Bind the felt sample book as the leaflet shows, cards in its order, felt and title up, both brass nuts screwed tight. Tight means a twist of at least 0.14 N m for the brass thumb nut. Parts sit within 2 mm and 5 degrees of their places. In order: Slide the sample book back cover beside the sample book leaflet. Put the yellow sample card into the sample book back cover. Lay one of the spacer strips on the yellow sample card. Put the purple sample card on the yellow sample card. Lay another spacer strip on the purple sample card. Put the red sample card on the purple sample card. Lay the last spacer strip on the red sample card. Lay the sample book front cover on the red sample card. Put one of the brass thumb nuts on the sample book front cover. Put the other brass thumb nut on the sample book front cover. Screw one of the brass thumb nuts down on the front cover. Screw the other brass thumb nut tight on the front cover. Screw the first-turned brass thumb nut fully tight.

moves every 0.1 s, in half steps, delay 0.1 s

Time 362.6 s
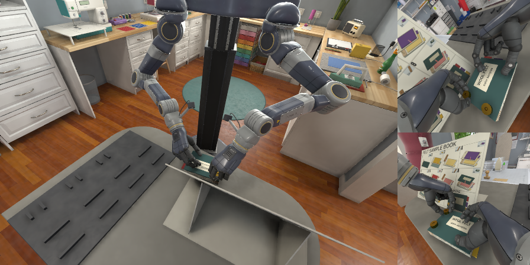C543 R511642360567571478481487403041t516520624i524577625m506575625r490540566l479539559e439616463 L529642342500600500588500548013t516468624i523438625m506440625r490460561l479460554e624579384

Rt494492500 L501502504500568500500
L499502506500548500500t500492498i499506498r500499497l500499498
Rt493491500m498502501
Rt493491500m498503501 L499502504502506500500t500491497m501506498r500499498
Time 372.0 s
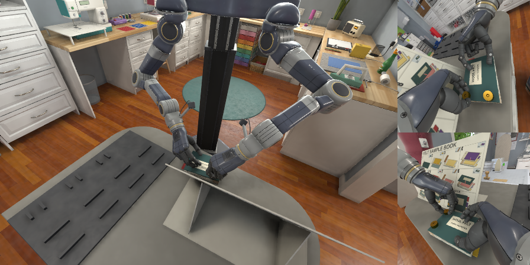C543 R511642360567570477480487403043t516518624i524577625m506576625r490540566l479539559e439616463 L529642343500600500598500520015t515469624i524440625m506439625r490458556l478458551e622578382

Rt492488500m497511503 L502500500500432500500t501505500i500495500m500496500e511520518
Rm497510502 L500500498500428502500t500507500i500489500m500491500r500501502l501502502e503538519
L500500498500422502500i500489500m500490500r500501506l500502505e487550516
L498500498500416500500i499491500m500491500l500501504
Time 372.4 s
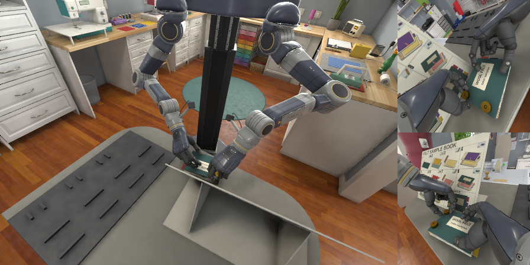C543 R511642360567570477480486403046t516517624i524577625m507579626r490540566l479539559e439617463 L530642343500600500576500565029t514476624i525432625m507432625r491459557l479460552e623585386

Rm497507501 L498500498500408500500t502502500m500496500l500501506
L496500501500400500500i499501500m500501500r499500505e427556496
Rm497506501 L493498503500398500500t508500501i500503501m500503501l500501504e411544485
L491498504500400500500t512501501r500500502e402534481
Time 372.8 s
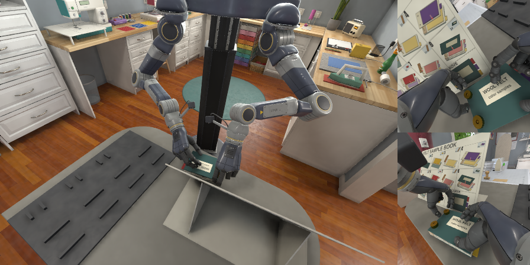C543 R511642360567570477481487403047t516516624i524577625m506580626r490540566l479539559e439616463 L530642342499600500517500599037t510478624i524427625m507426625r490460564l479461558e609597386

L500500502500430498500t503499500r500500501e429518487
Rm498503501 L502500502500470498500t499499500m500501500
hold
Rt492490499m498502501
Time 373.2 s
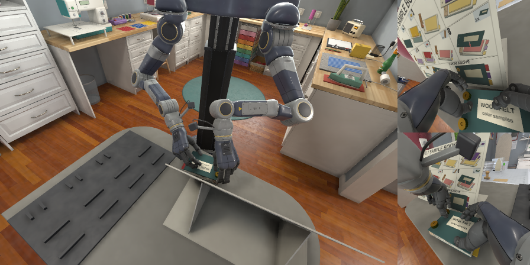C543 R511642360568570477481487403047t516516624i524577625m506580626r490540566l479539559e439616463 L530641343499600500476500597034t516478624i524429626m507429626r490460566l478461560e600599384

Lt499498500i500504500m500503500
Rm497501501 L500502500t500490500i500512500m500512500
Rt491491500m497500502 L502504500t500488500i500512500m500512500
Rt491492500 Lt500490500i500507499m500506499
